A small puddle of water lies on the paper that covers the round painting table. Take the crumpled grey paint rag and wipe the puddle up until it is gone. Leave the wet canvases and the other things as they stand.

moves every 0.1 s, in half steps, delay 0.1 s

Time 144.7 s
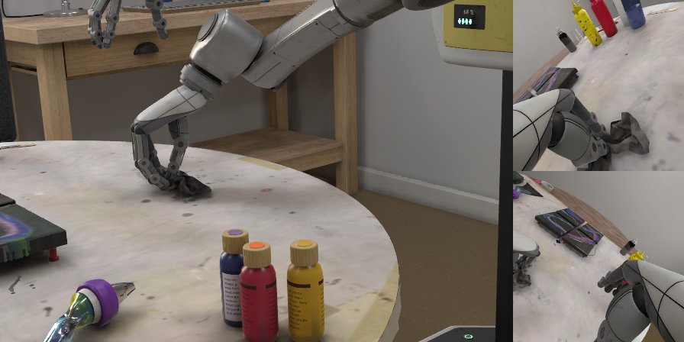C515 R444534615501600500422500437104t509490633i525612635m507613635r489613631e495505711 L460583556500600500599500515000t517457634i526444636m505447636r489448631e553504509

L505500476t503474488
L505498476t503474489
L504498482t503474489
L504498491t503474489
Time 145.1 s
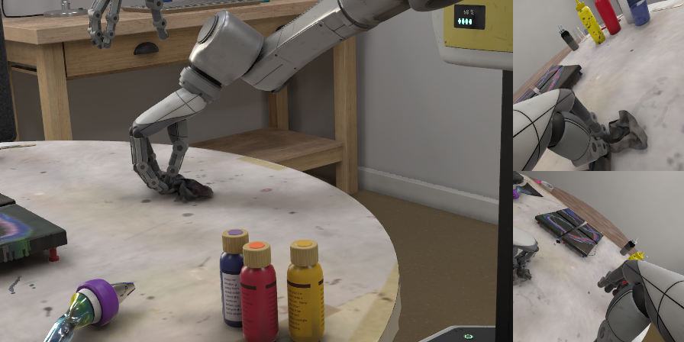C515 R444534615501600500422500437104t509490633i525612635m507613635r489613631e495505711 L460583552500600500599500515000t517457634i526444636m505447636r489448631e555504506

Lt503474488
Lt503474488
Lt503474489
L503492499t503474489
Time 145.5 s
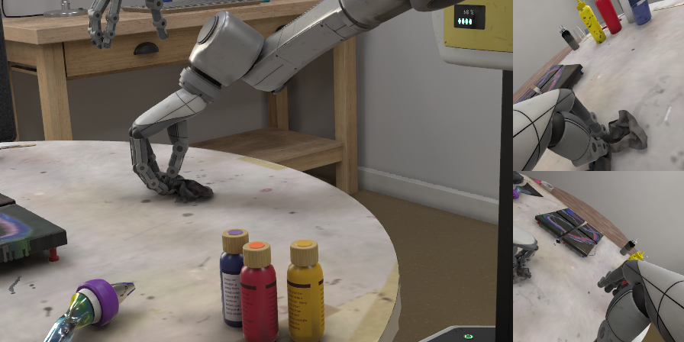C515 R444534615501600500422500437104t509490633i525612635m507613635r489613631e495505711 L460583551500600500599500515000t517457634i526444636m505447636r489448631e555504506

L505480493500496500500t503474489
L505466487500492500500t503474488e501474498
L508456479500492500500t503474488e504466491
L511452472500490500500t503474489e510466485
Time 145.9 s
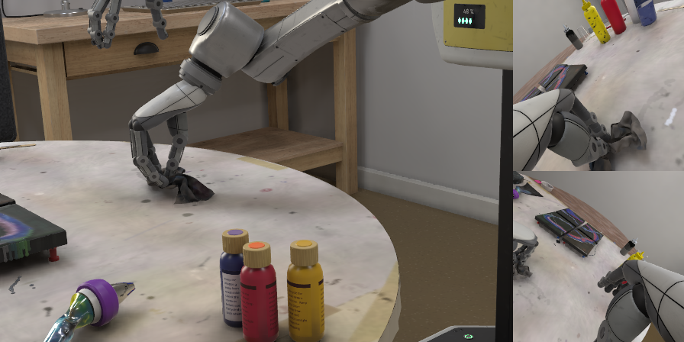C515 R444534615501600500422500437104t509490633i525612635m507613635r489613631e495505711 L460579549500600500598500519000t517457634i526444636m505447636r489448631e555502505

L514456467500488500500t503474489e514472480
L517458459500488500500t503474489e514470480
L521462455500488500500t503474488
L525472452500488500500t503474488
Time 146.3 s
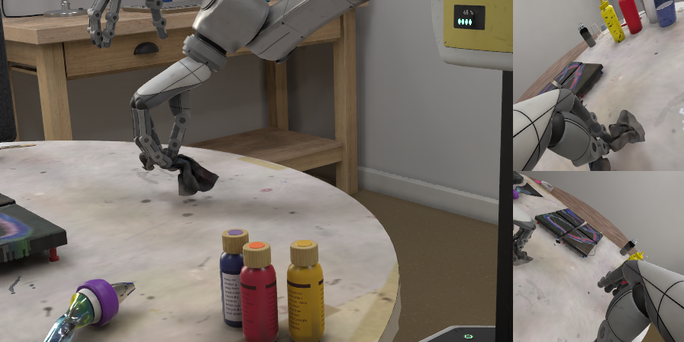C515 R444534615501600500422500437104t509490633i525612635m507613635r489613631e495505711 L463570542500600500596500526000t517457634i526444636m505447636r489448631e558495500

L521478450500488500500t503474488
L517486455500490500500t503474489
L513492464500492500500t503474489
L511496476t503474489
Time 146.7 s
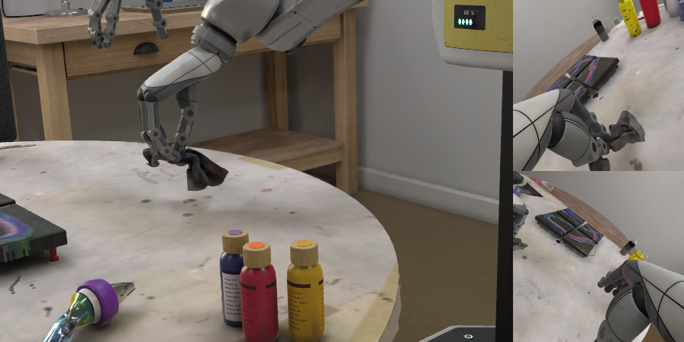C515 R444534615501600500422500437104t509490633i525612635m507613635r489613631e495505711 L466566532499600501594500534000t517457634i526444636m505447636r489448631e563492494

L506498489499498497500t503474489
Lt503474488
Lt503474488
Lt503474488
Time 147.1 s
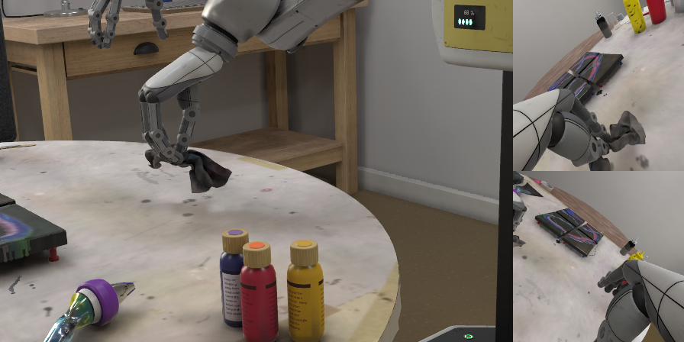C515 R444534615501600500422500437104t509490633i525612635m507613635r489613631e495505711 L467566530501600500594499535000t517457634i526444636m505447636r489448631e564491493

Lt503474489
L505496493t503474489
L508496484499496502500t503474489
L512496474499494502500t503474489
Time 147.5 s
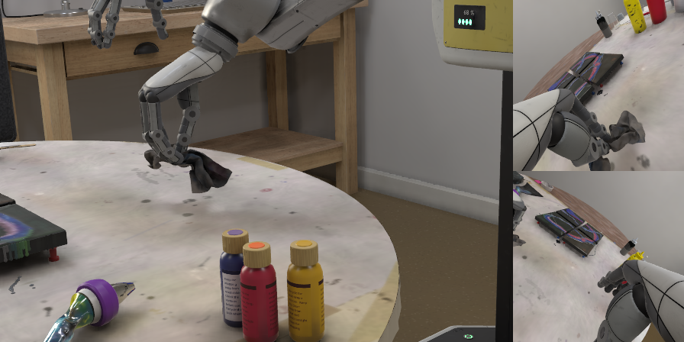C515 R444534615501600500422500437104t509490633i525612635m507613635r489613631e495505711 L467566530501600500593499535000t517457634i526444636m505447636r489448631e564491493

L512496468502494501500t503474488
L513496464502494501500t503474488e511496487
L515494461500492500500t503474488
L517494459500490500500t503474489
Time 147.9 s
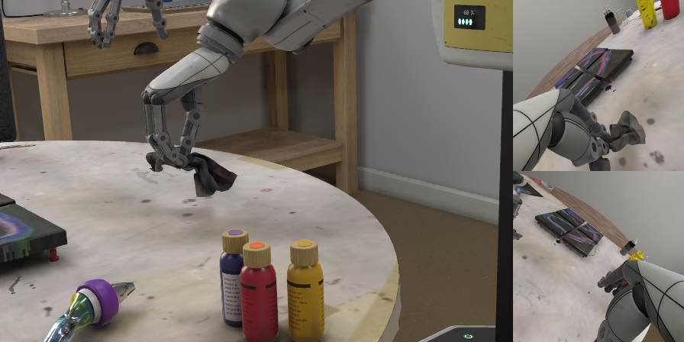C515 R444534615501600500422500437104t509490633i525612635m507613635r489613631e495505711 L469566523500600501592500540000t517457634i526444636m505447636r489448631e567491489

L519494454500490500500t503474489
L521496448500490500500t503474489
L523498444500488500500t503474488
L523500444500488500500t503474488e520498482
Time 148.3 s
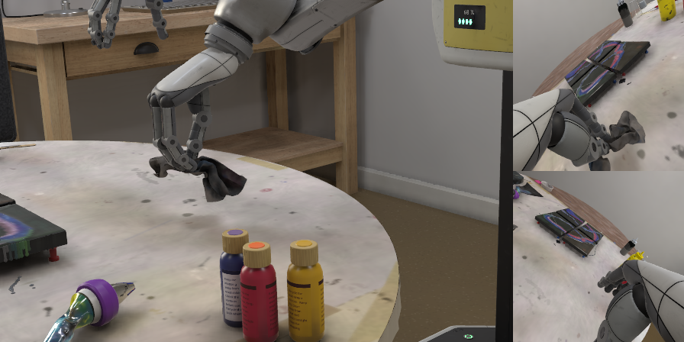C515 R444534615501600500422500437104t509490633i525612635m507613635r489613631e495505711 L473565513500600501589500546000t517457634i526444636m505447636r489448631e572490485

L521502444498488499500t503474488e519498484
L518506445498490499500t503474489e519504484
L518512445500488500500t503474489e516510485
L516518451500488500500t503474489
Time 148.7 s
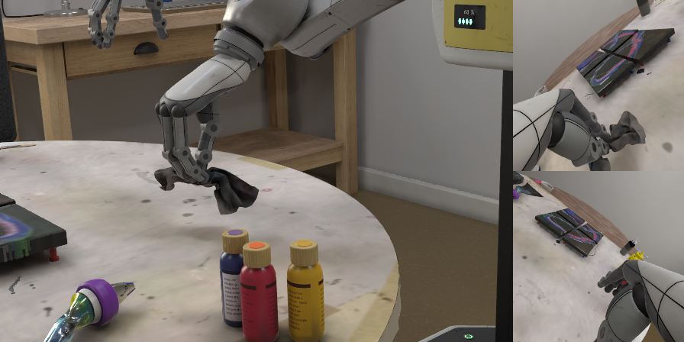C515 R444534615501600500422500437104t509490633i525612635m507613635r489613631e495505711 L477566502500600500584500554000t517457634i526444636m505447636r489448631e577490480

L514524456500490500500t503474488
L511530464500490500500t503474488
L509534469500490500500t503474488
L508536478500492500500t503474489
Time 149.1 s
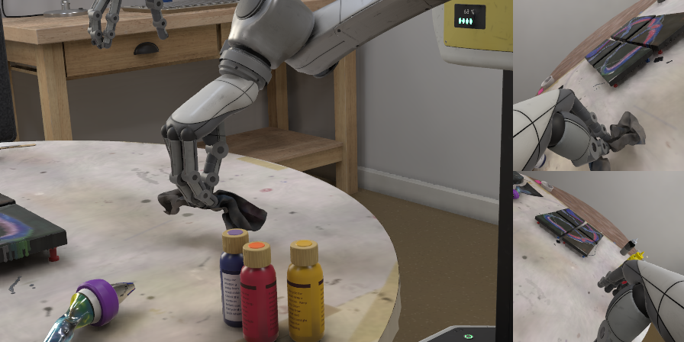C515 R444534615501600500422500437104t509490633i525612635m507613635r489613631e495505711 L479572493500600500580500560000t517457634i526444636m505447636r489448631e580493478

L507536486500492500500t503474489
L505532491499492502500t503474489
L504528495499494502500t503474488e492520504
L503518497t503474488
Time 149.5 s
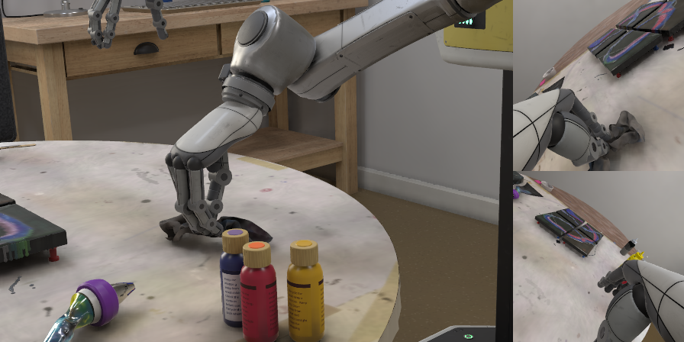C515 R444534615501600500422500437104t509490633i525612635m507613635r489613631e495505711 L480579490500600500577500564000t517457634i526444636m505447636r489448631e580499477

L504508500500498500500t503474488
Lt503474488
Lt503474489
Lt503474489
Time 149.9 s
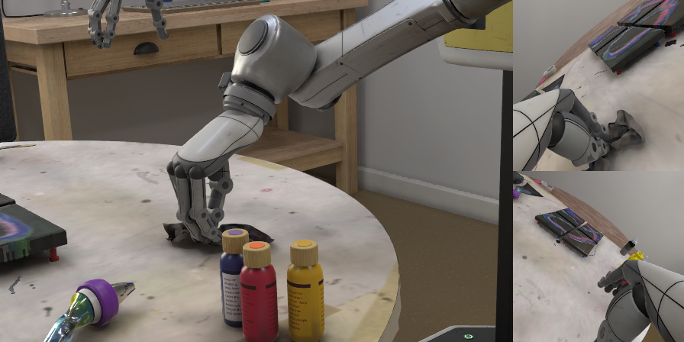C515 R444534615501600500422500437104t509490633i525612635m507613635r489613631e495505711 L480581490500600500576500565000t517457634i526444636m505447636r489448631e579500478

Lt502479491i496513495m501505497r499497501
Lt499501498i500491501m502487501r499483502
Lt495526501i500471501m501470501r500464502
Lt494535500i499465499m500466500r500464500
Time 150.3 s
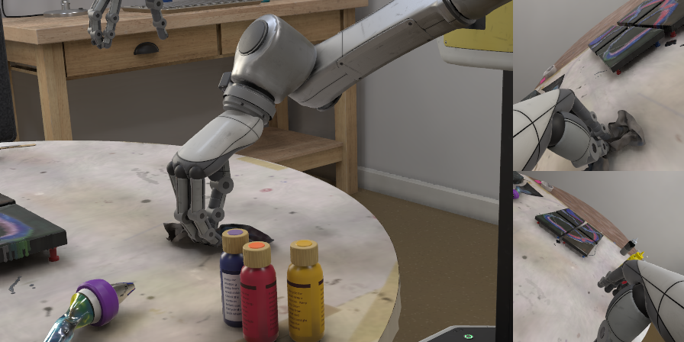C515 R444534615501600500422500437104t509490633i525612635m507613635r489613631e495505711 L480581490500600500576500565000t517457633i526441637m507441636r488438633e579500478

Lt495532500i499475499m499477499r501477498
Lt498515499i499486498m500485499r500490498
Lm500493499
Lr500498499
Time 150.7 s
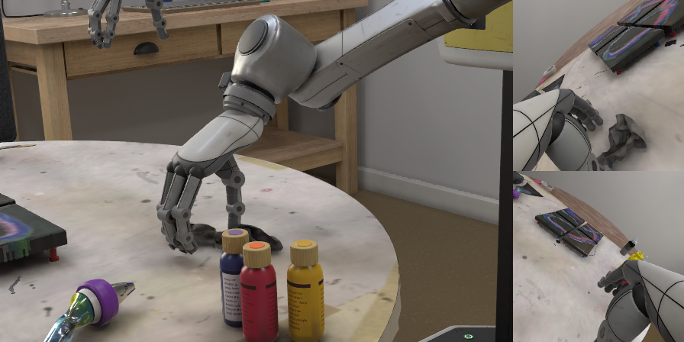C515 R444534615501600500422500437104t509490633i525612635m507613635r489613631e495505711 L480581490500600500576500565067t512492634i525408636m506409636r489407632e579500478

hold
hold
hold
hold
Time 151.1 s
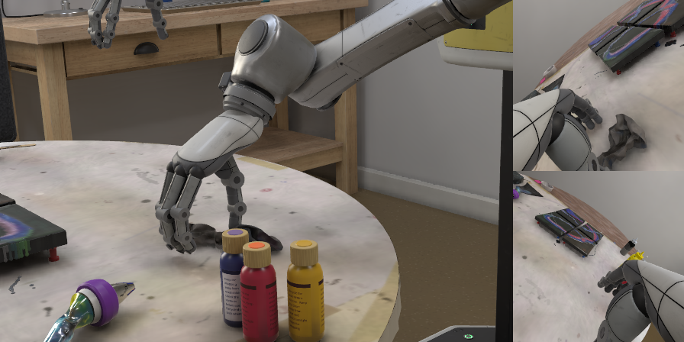C515 R444534615501600500422500437104t509490633i525612635m507613635r489613631e495505711 L480581490500600500576500565070t512492634i525406635m506406635r489406631e579500478

L502490501t500503500i500497500m500497500r500497500
L500482500t500502500i500498500m500498500r500498500
L500472500t499505500i500495500m500495500r500495500
L499466502t500502500i500498500m500498500r500498500
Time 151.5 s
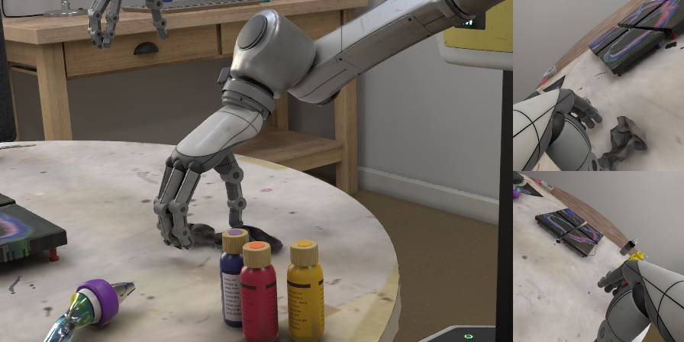C515 R444534615501600500422500437104t509490633i525612635m507613635r489613631e495505711 L480579490500600500576500565074t511494634i525404635m506404635r489404631e579499478

L499460502t499504500i500496500m500495500r500495500
L502460501m500498500r500498500
L503462499t499505500i500495500m500495500r500495500e499472504
L502464501t500502500i500498500m500498500r500498500e499474504
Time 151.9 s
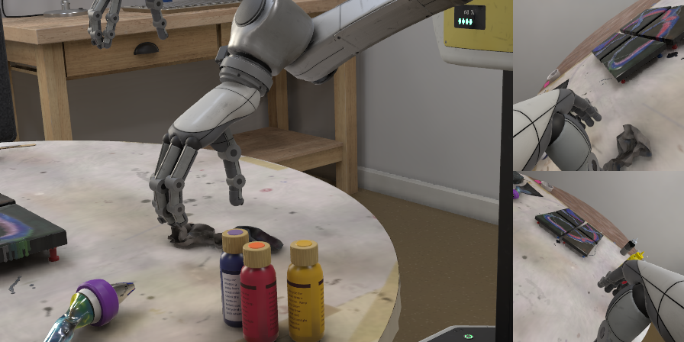C515 R444534615501600500422500437104t509490633i525612635m507613635r489613631e495505711 L479572490500600500576500565082t511498634i525400635m507400635r489399631e580495477

L504468501t499504500i500496500m500495500r500495500
L504474501t499505499i500495500m500495500r500495500
L504486500
Lt500502500
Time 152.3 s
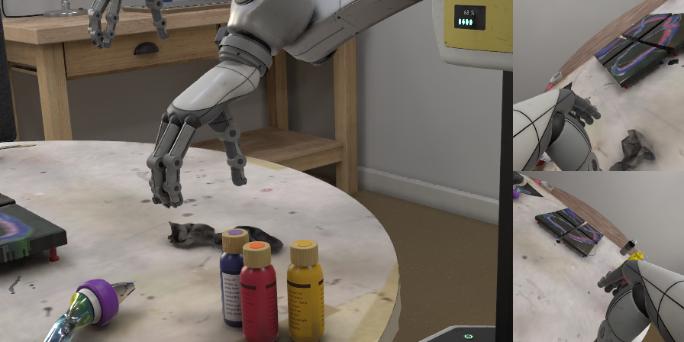C515 R444534615501600500422500437104t509490633i525612635m507613635r489613631e495505711 L479566490500600500576500565094t510504634i525394635m507394635r489393631e580491477

hold
hold
L506482500t500501500m500499500r500499500
L513464500t500502500i500499500m500498500r500498500
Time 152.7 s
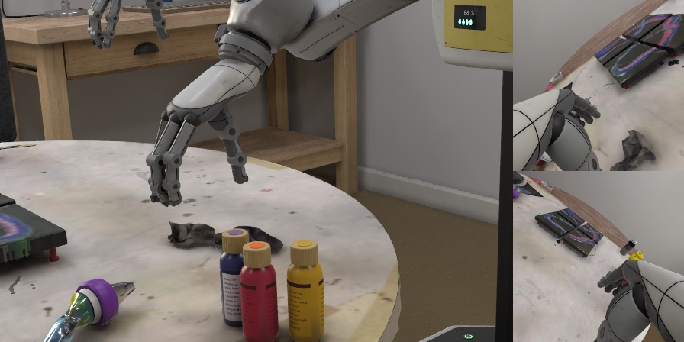C515 R444534615501600500422500437104t509490633i525612635m507613635r489613631e495505711 L480566490500600500576500565096t510505634i525393635m507393635r489392631e580490477

L520448497500502500500
L528442493t500501500i499498500m500498500r500498500
L539438487e535456485
L550440487500502500500t500501500i500499500m500498500e543456482
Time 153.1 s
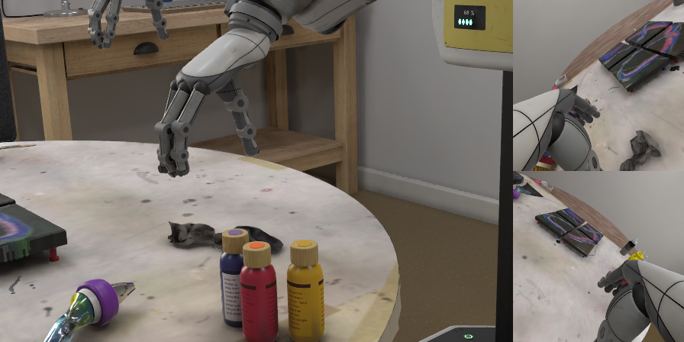C515 R444534615501600500422500437104t509490633i525612635m507613635r489613631e495505711 L484556489500600500576500565100t509507634i525391635m507391635r489390631e585485475

L559442486m500499500r500499500e553458479
L565444481t500501500i500499500m500499500
L566450478501502498500t500501500m500499500r500499500
L566456478t500501500i500499500m500498500r500498500
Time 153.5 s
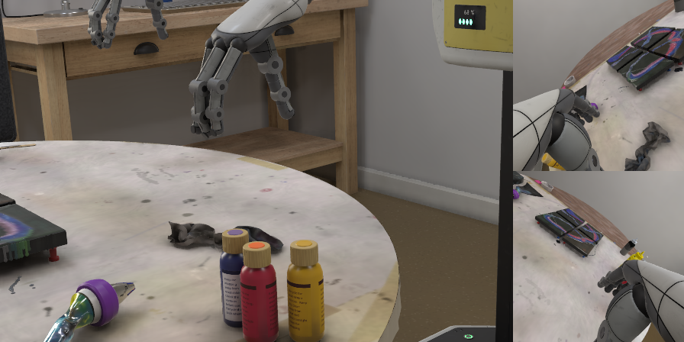C515 R444534615501600500422500437104t509490633i525612635m507613635r489613631e495505711 L495544486499600500577501564103t509508634i525389635m507390635r488389631e596476471

L563460481
L559464484501502498500t500501499i500499499r500498500
L552470485t500501500m500499500
L542476486e538482495
